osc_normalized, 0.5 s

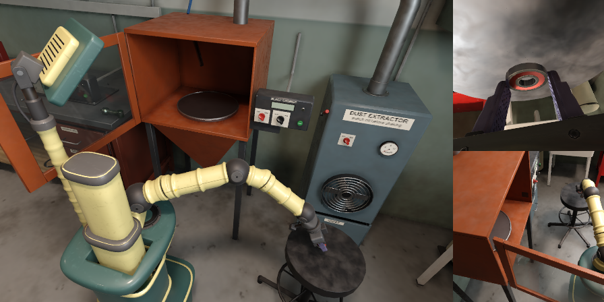R 242 -733 670, 13 -50 -86, 97 25 0, 45. Camera -510 -498 1636, 77 21 -60, 29 -96 3

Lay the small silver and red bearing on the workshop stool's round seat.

[0.011, -0.073, -0.086, 0.000, 0.000, -0.015, 0.35]
